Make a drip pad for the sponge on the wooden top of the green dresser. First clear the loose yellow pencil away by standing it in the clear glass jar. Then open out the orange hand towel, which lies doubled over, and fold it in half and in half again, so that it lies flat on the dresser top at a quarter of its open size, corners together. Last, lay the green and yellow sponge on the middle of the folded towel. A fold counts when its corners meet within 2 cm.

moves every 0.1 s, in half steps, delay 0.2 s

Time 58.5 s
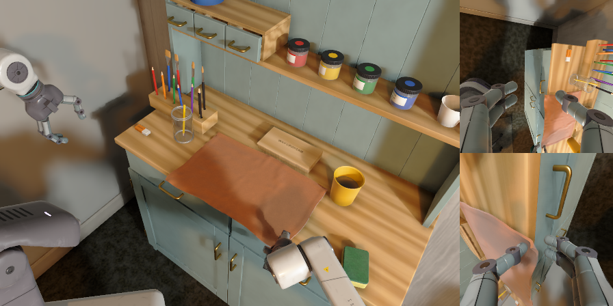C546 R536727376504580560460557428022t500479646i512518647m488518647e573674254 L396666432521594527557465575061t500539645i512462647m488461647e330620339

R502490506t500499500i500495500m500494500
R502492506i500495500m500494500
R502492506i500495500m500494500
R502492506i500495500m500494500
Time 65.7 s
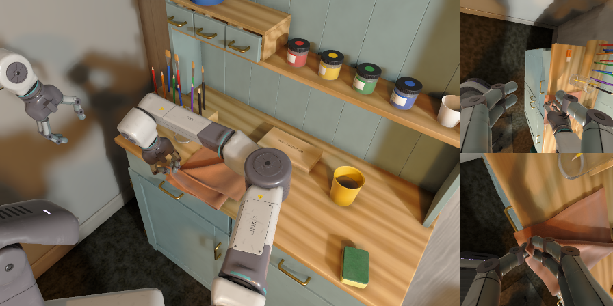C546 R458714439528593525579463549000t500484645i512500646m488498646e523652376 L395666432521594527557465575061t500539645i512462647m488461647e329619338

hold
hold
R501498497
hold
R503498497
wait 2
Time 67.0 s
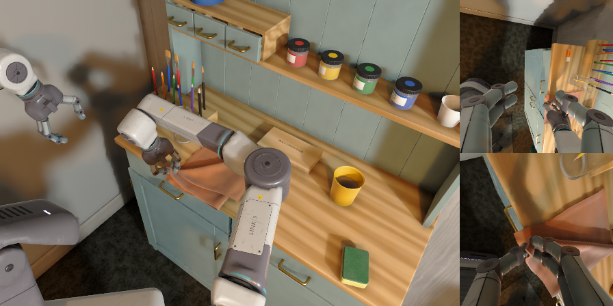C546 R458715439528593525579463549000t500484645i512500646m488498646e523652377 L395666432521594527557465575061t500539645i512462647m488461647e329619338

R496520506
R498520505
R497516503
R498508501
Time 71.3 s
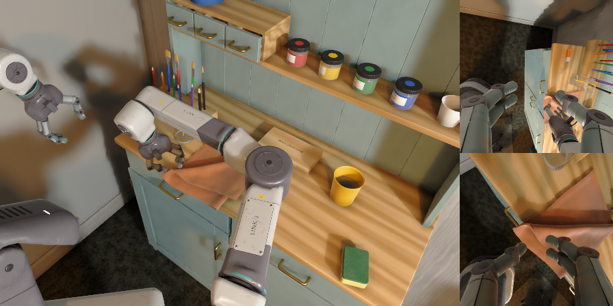C546 R460708435528594519591468525030t500476646i512523647m488523647e526651375 L395666432521594527557465575061t500539645i512462647m488461647e329619338

R536496483501534508500
R536496483501534508500
R536494481503534507500
R536494483503534507500
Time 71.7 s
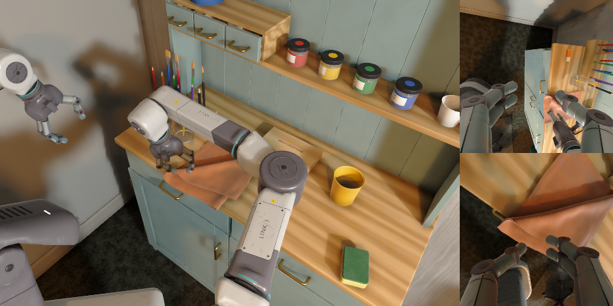C546 R468707431526596513597474500030t500476646i512523647m488523647e534652373 L395666432521594527557465575061t500539645i512462647m488461647e329619338

R536494483501534508500
R537498485501536508500
R537500485501536508500
R537500485501536508500
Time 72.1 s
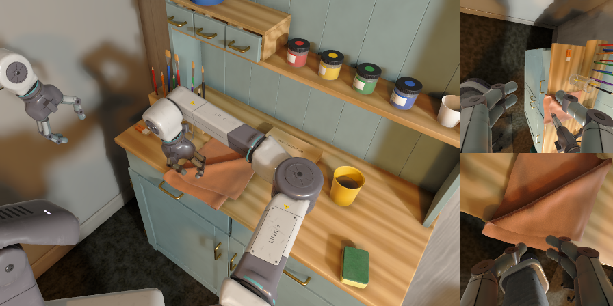C546 R476707428523597508595480475030t500476646i512523647m488523647e541654369 L396666432521594527557465575061t500539645i512462647m488461647e329619338

R535500486501534508500e524504486
R533502487501534508500e526502483
R534502488501534508500
R536502488501536508500
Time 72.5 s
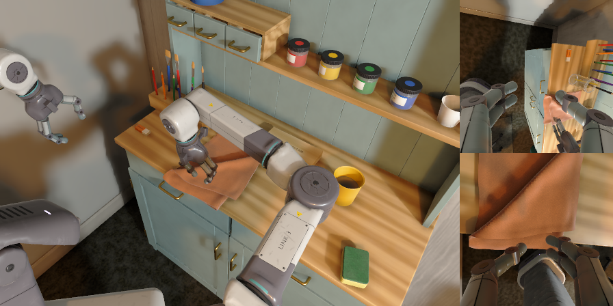C546 R483708425518598504586486451030t500476646i512523647m488523647e548655365 L396666432521594527557465575061t500539645i512462647m488461647e329619338

R536504488501534508500
R536504488501534508500
R536502488501534508500
R533502487503534507500
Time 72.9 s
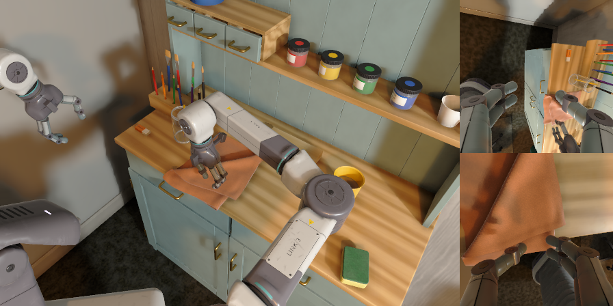C546 R490709423513599501573491432030t500476646i512523647m488523647e554656360 L396666432521594527557465575061t500539645i512462647m488461647e329619338

R533502487503534507500
R533502487501534508500
R533502487501534508500
R532502489500530506500
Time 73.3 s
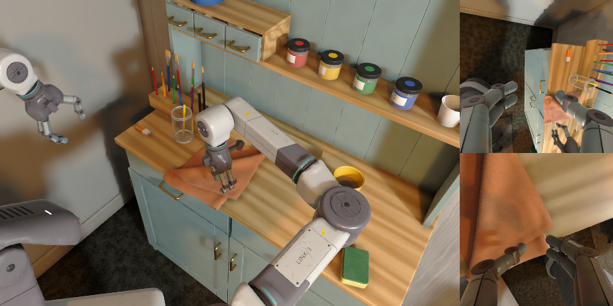C546 R499710421506600500551497414030t500476646i512523647m488523647e562659352 L396666432521594527557465575061t500539645i512462647m488461647e329619338

R529500491500528506500
R520500492501520504500
R510500494501510502500
hold
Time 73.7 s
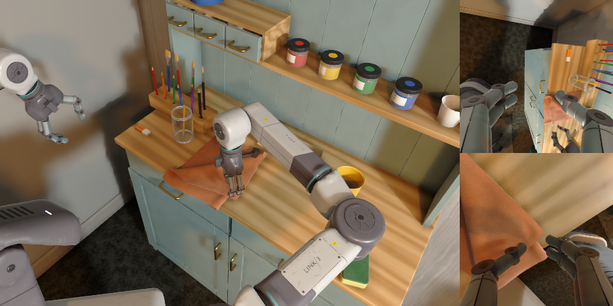C546 R505711419501600500532499405030t500476646i512523647m488523647e566660348 L396666432521594527557465575061t500539645i512462647m488461647e329619338

R499496496500502500500
hold
hold
hold
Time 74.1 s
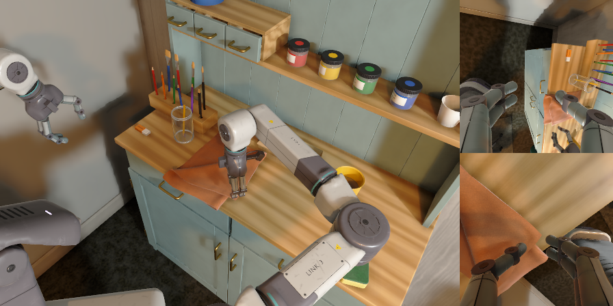C546 R506712418500600500528500404030t500476646i512523647m488523647e567660346 L396666432521594527557465575061t500539645i512462647m488461647e329619338

hold
hold
hold
R497496497
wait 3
R499494498 L499500496
Re497502508 L497506499e498528516
Re497510510 L497516499e493546525
R497496499e498522512 L496526501497500499500e491558527
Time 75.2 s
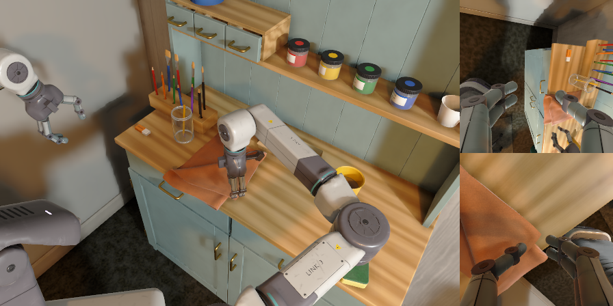C546 R506711418500600500528500404030t500476646i512523647m488523647e567660346 L396666432521594527557465575061t500539645i512462647m488461647e329619338

R497492499e498526512 L498524501e493556525
Re499534513 L499530498e489564526
Re500536515 L499530496e489566526
Re499542518 L499536496e490572528
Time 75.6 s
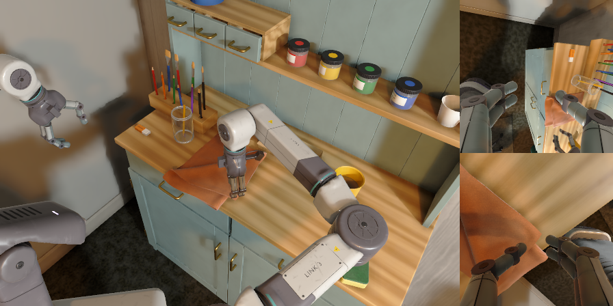C546 R506711418500600500528500404030t500476646i512523647m488523647e568666348 L396673433521594526557466575061t500539645i512462647m488461647e326633343

Re497542520 L499540498e490574528
Re497542520 L499536498e490572528
Re496544523 L497536497e490574528
Re495546526 L498532494e492574529
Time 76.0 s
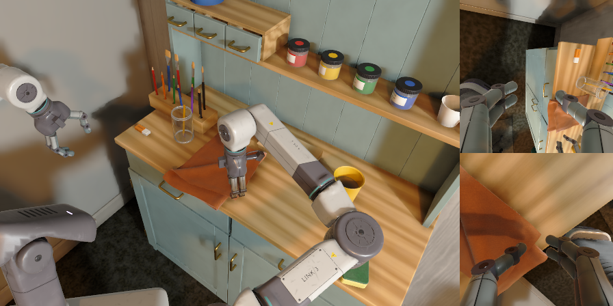C546 R506711418500600500528500404030t500476646i512523647m488523647e568675351 L396682433521594526557466575061t500539645i512462647m488461647e322648348

Re494550528 L500532494e494576533
R499496498e493544526 L499526496e495570530
Re494536522 L499522496e498560527
R499496496e493528520 L500514494e499550524
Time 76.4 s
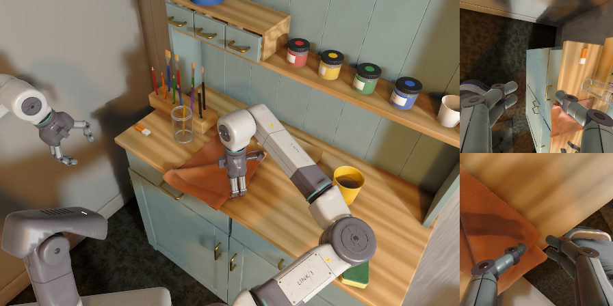C546 R506711418500600500528500404030t500476646i512523647m488523647e568685355 L396690433521594526557466575061t500539645i512462647m488461647e319664353

Re494520517 L499508492e502542521
R497502499 Le503536518
R498498501 L499496496
hold
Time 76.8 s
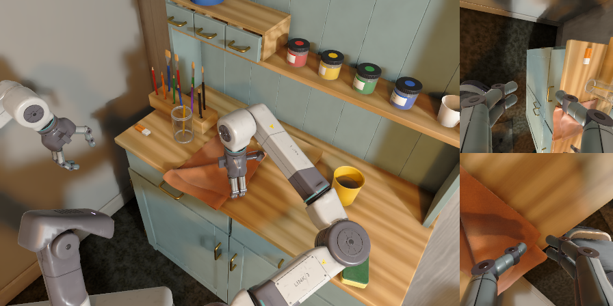C546 R506711418500600500528500404030t500476646i512523647m488523647e568689356 L396693432521594527557466575061t500539645i512462647m488461647e319671356

L500498496503500501500e506510509
hold
L498502501500500500500
Rt500503500i500497500m500497500
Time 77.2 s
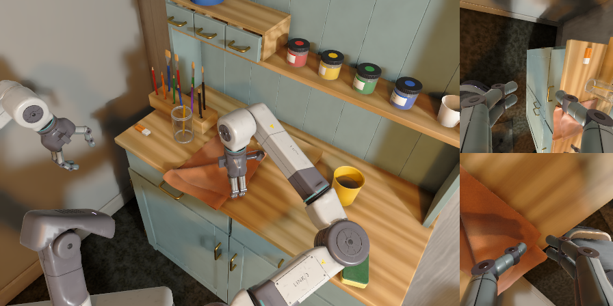C546 R506711418500600500528500404030t500476646i512523647m488523647e568689357 L396692432521594528557465574061t500539645i512462647m488461647e319673357

R499498496503500501500t500504499i500498500m500498500
R500500494510498503500t500508498i500494499m500494499 L499498496
R501504493517498506500t500502500i500499500m500499500
R503506492523498508500t500499500
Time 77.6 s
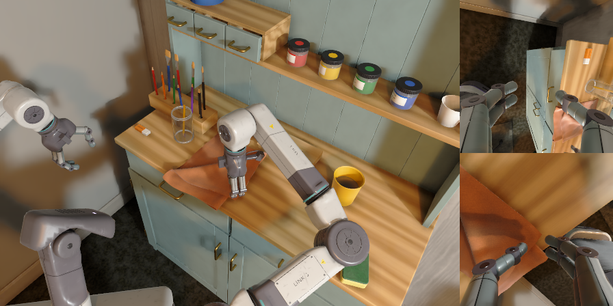C546 R506712418500600501528501404025t500479645i512521647m488521647e569689355 L396693432521594527557466575061t500539645i512462647m488461647e319673357

R504508490530496510500t500497501
R504510490532496511500
R504508490532496511500
R504508490532496511500
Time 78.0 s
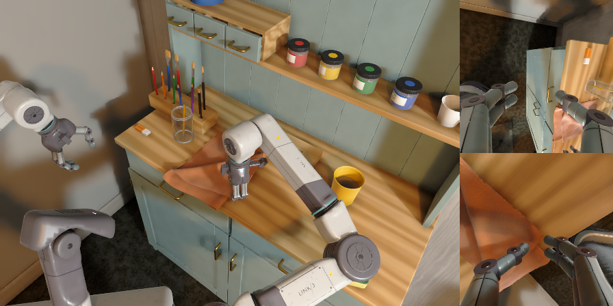C546 R507714417493598520529521407023t500479645i512520646m488520646e575692343 L396693432521594527557466575061t500539645i512462647m488461647e319673357

R503510490530496511500
R503512490528496510500
R501516493523496508500
R500518496517498506500
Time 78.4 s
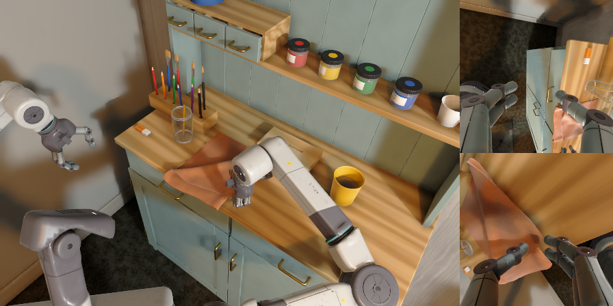C546 R508716416485590542529544415024t500479645i512520646m488520646e580696327 L396693432521594527557465575061t500539645i512462647m488461647e319673357

R498520501510498503500
R497518503
R497514503
R498506501
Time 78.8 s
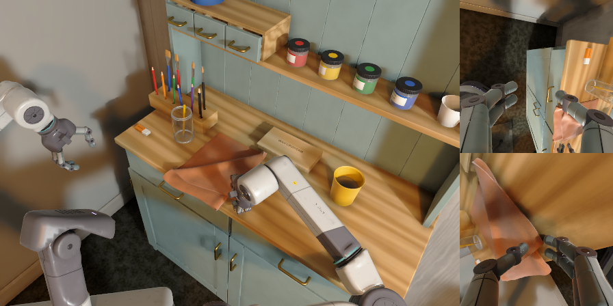C546 R508721416481584551529554421024t500479645i512520646m488520646e581697321 L396693432521594527557465575061t500539645i512462647m488461647e319673357

hold
hold
hold
hold
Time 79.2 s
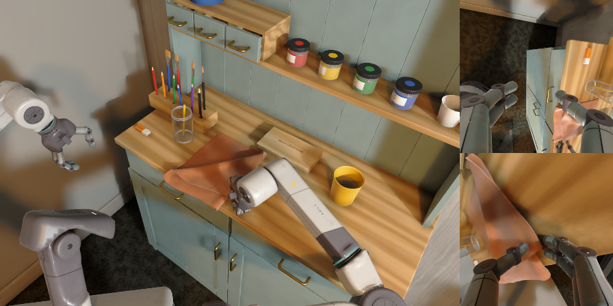C546 R508722417481584551529554421023t500479645i512519646m488519646e581697321 L396693432521594527557466575061t500539645i512462647m488461647e319673357

R498498501
R496496506i500502501
R494494511503500501500m500501501
R493492514
R494490511
R496490506
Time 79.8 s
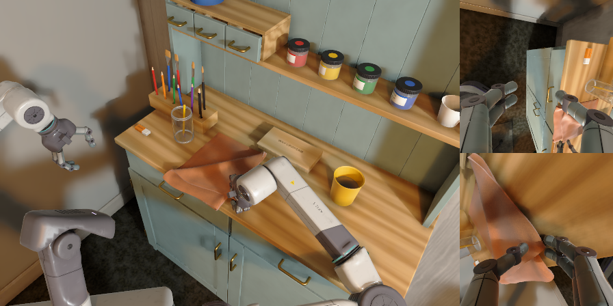C546 R507722419481584551529555421024t500479645i512520647m488520647e581697323 L396693432521594527557466575061t500539645i512462647m488461647e319673357

R498492501500502500500i500499500
hold
hold
hold
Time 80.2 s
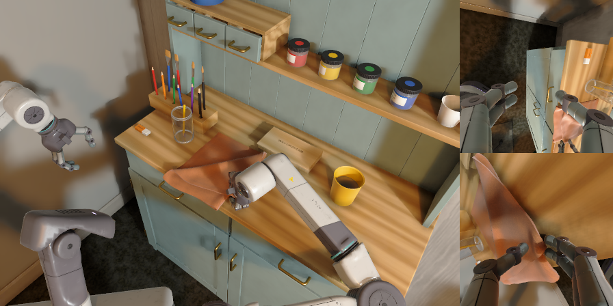C546 R507721420481584551528555421024t500479645i512520647m488521647e581696324 L396693432521594527557466575061t500539645i512462647m488461647e319673357

Rt500502500i500497499m500496499
Rt500505500i500494499m500494499
Rt500505500i500494500m500494500
Rt500505500i500495500m500495500
Rt500505500i500495500m500495500
Rt500505500i500495500m500495500
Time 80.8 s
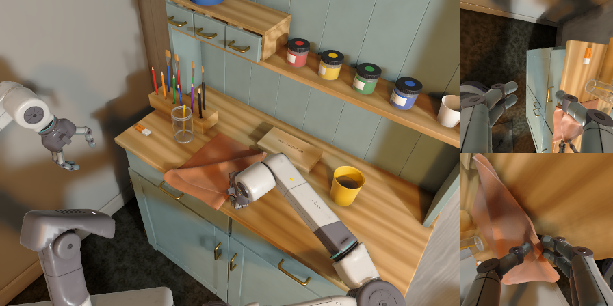C546 R507721420481584551528555421014t500483645i512515647m488515647e581696324 L396693432521594527557466575061t500539645i512462647m488461647e319673357

Rt500505500i500495500m500495500
Rt500505500i500495500m500495500
Rt500505500i500495500m500494500
Rt500505500i500494500m500494500
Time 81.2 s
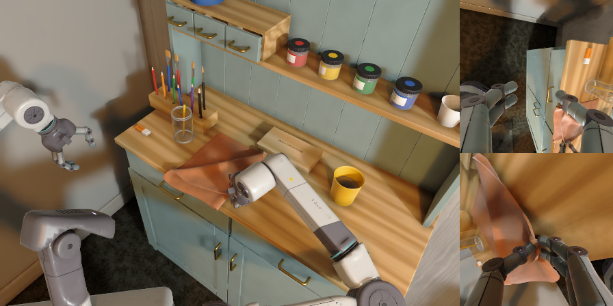C546 R507721420481584551528555421003t500489646i512510647m488510647e581696324 L396693432521594527557466575061t500539645i512462647m488461647e319673357

Rt500506499i500494499m500494499
Rt500502499i500493499m500493499
Rt500506498i500495498m500495498
Rt500510496i500492497m500493497
Rt500514494i500491495m500491495
hold
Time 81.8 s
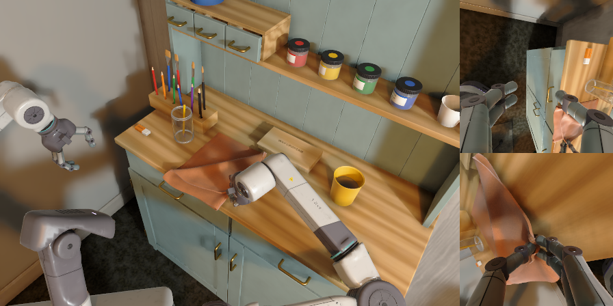C546 R507721420481584551528555421000t500490647i512506648m488506648e581696324 L396693432521594527557466575061t500539645i512462647m488461647e319673357

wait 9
R497486499
R498474501
R497456508
R494440517499502498500
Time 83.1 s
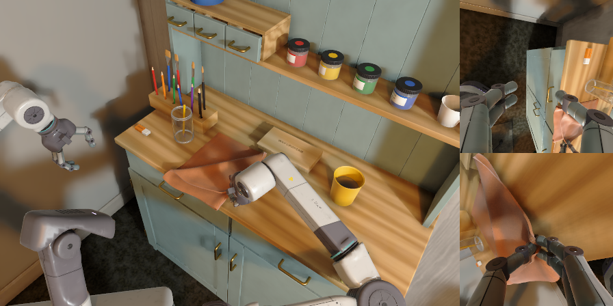C546 R507720420481584551528555421000t500491647i512507648m488506647e581696325 L396693432521594527557466575061t500539645i512462647m488461647e319673357

R491428527498504494500
R489426537497504493500
R487428548497506493500
R486434557497506493500e462468588
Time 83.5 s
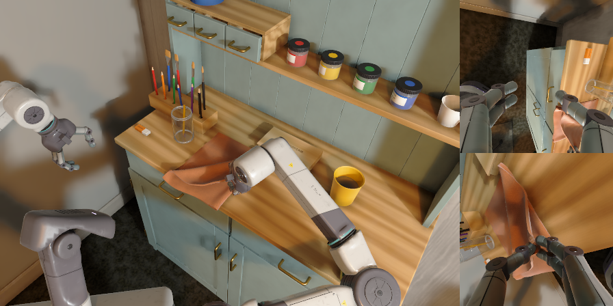C546 R506707425484585551528553420000t500491647i512507648m488506647e577693338 L396693432521594527557466575061t500539645i512462647m488461647e319673357

R485448564497506493500i500490496
R483458571499506492500
R481472577500506494500
R480482579500506494500
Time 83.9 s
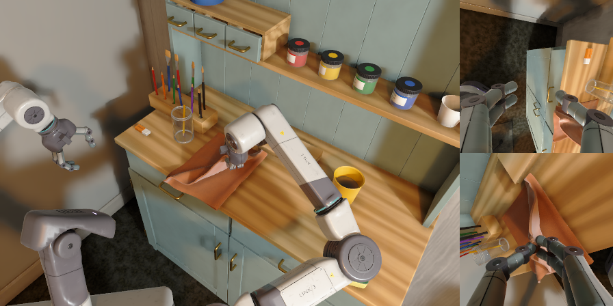C546 R503695439490587549527549417000t500491646i512507648m488506647e568687355 L396693432521594527557466575061t500539645i512462647m488461647e319674358

R482494578497506493500
R482504578497506493500
R482516578500506494500
R483526576500506494500e448492547
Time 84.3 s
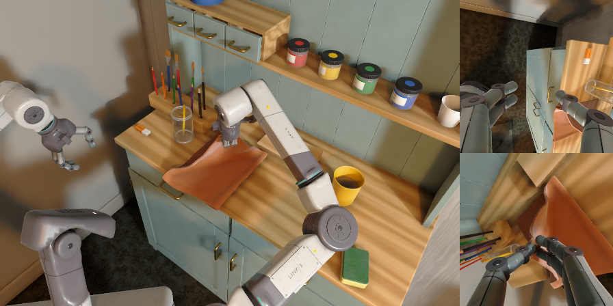C546 R499692456496589546526546415000t500491646i512507648m488506647e557683369 L396693432521594527557466575061t500539645i512462647m488461647e319674358

R485538571498506494500
R485542564496508495500
R486552555490508496500
R488552546484510498500
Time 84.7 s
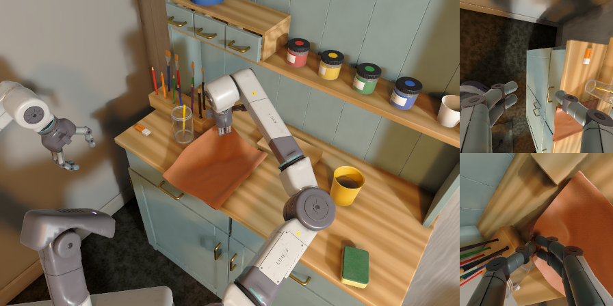C546 R496698471502590545525543413000t500491646i512507648m488506647e549682376 L396693432521594527557465575061t500539645i512462647m488461647e319673357

R493550537478510500500
R494544528477510503500
R496530517484508502500
R497516508490504502500m500490496
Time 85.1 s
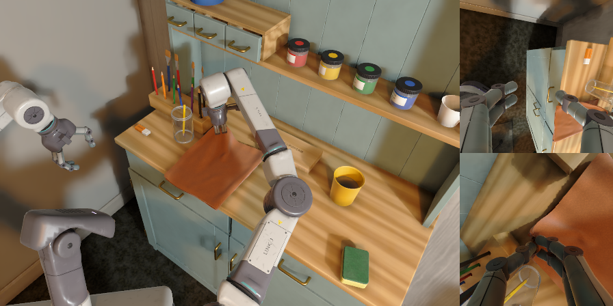C546 R494711482506595530518529406000t500492646i512507648m488506647e534683386 L396693432521594527557466575061t500539645i512462647m488461647e319673357

R498504501496502501500
hold
hold
hold
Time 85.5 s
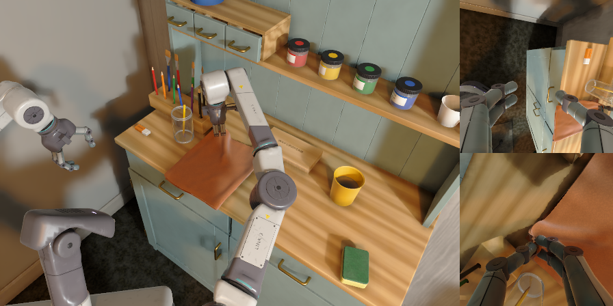C546 R494715484505597523515522404000t500492646i512507648m488507647e530683388 L396693432521594527557465575061t500539645i512462647m488461647e319673357

R498500501
R498502505
R498508512
R498514516
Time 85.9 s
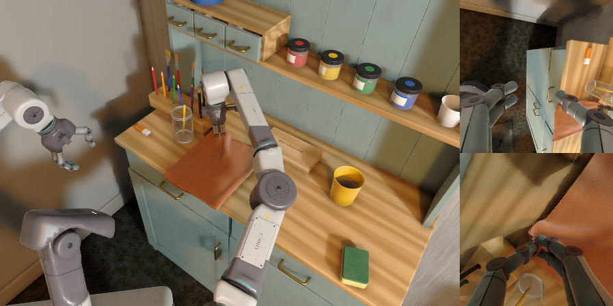C546 R494716485505597524515523404000t500492646i512507648m488507647e530684388 L396693432521594527557466575061t500539645i512462647m488461647e319673357

R498518516
R498518516
R497512510
R500506504
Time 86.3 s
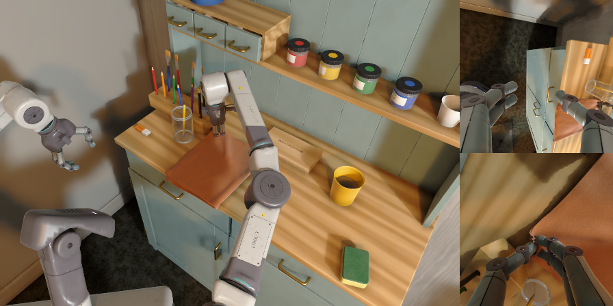C546 R493720489505597524515523404000t500492646i512507648m488507648e526685390 L396693432521594527557466575061t500539645i512462647m488461647e319673357

hold
hold
hold
R498488490
R499478481
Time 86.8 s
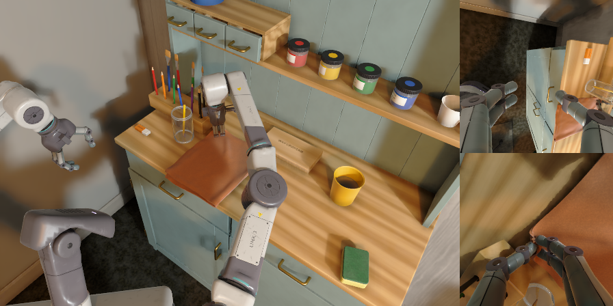C546 R493721490505597524515523404000t500492646i512507648m488507647e525685390 L396693432521594527557465575061t500539645i512462647m488461647e319673357

R503462469
R503450458502500499500
R504442451506500498500
R505444448509498496500
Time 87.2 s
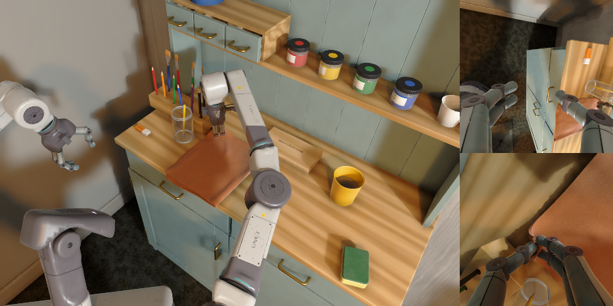C546 R493716486505597524515523404000t500492646i512507648m488507648e530683388 L396693432521594527557466575061t500539645i512462647m488461647e319673357

R506448446509498496500
R508452445510498498500
R510460449510498498500
R511470459506500498500
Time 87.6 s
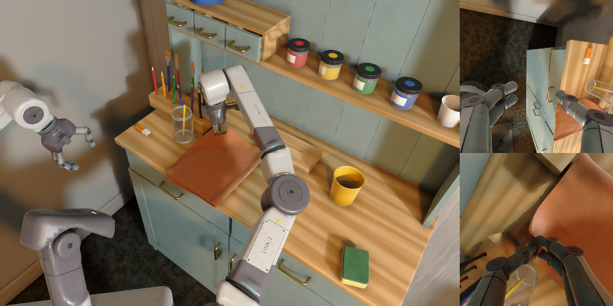C546 R495705475507595531516530406000t500492646i512507648m488506647e541681381 L396693432521594527557465575061t500539645i512462647m488461647e319673357

R504492490
R498514522496500501500
R494534543490500502500
R493542548488502503500
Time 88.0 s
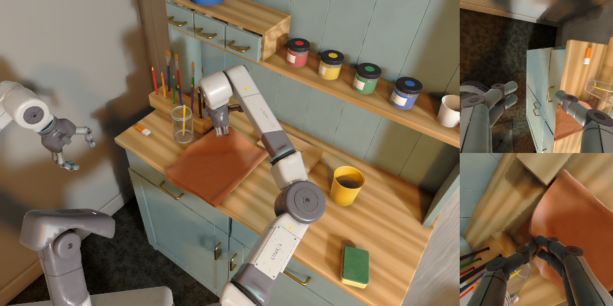C546 R496701470508593535517533407000t500492646i512507648m488506647e543681380 L396693432521594527557465574061t500539645i512462647m488461647e319673357

R494546543490502502500
R495546536493502503500
R495534526494500502500
R498522516494500502500
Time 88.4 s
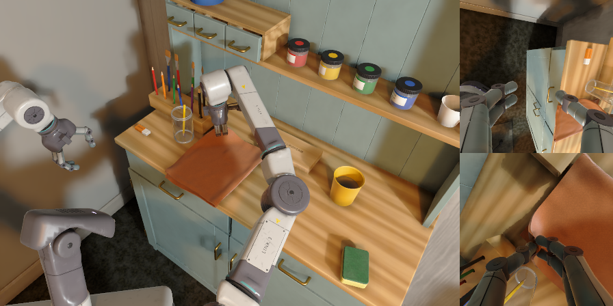C546 R495711480507596526515525404000t500492646i512507648m488506647e534683386 L396693432521594527557466575061t500539645i512462647m488461647e319673357

R498508505
hold
R500496496502500499500
R501496497
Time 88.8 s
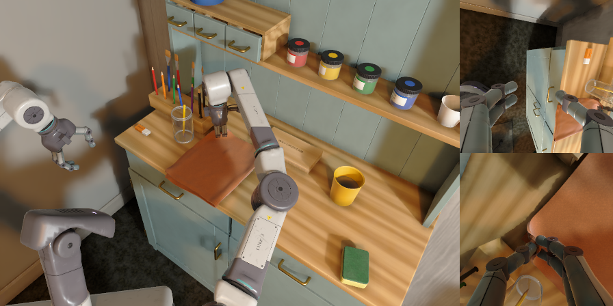C546 R495716484505597523515522404000t500492646i512507648m488506648e531684387 L396693432521594527557465575061t500539645i512462647m488461647e319673357

hold
hold
hold
hold
hold
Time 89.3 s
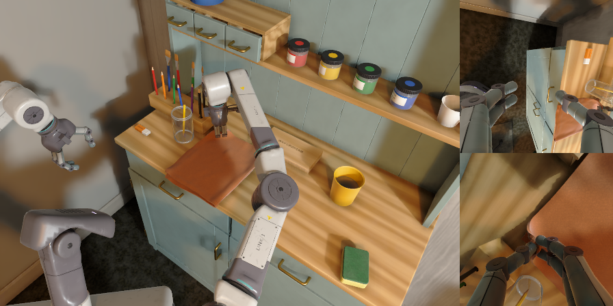C546 R495716484505597524515522404000t500492646i512507648m488506648e531684387 L396693432521594527557466575061t500539645i512462647m488461647e319673357

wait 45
R498498501
R497500503
R495506509
R493510514
R491514516
R494516513
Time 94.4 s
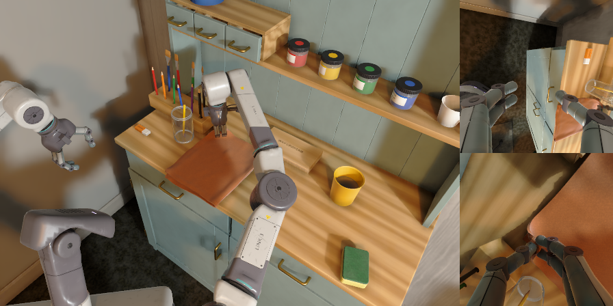C546 R494717486505597523515522404000t500492646i512507648m488506648e529684389 L396693432521594527557465575061t500539645i512462647m488461647e319673357

R497512508
R497506503
hold
R499496498
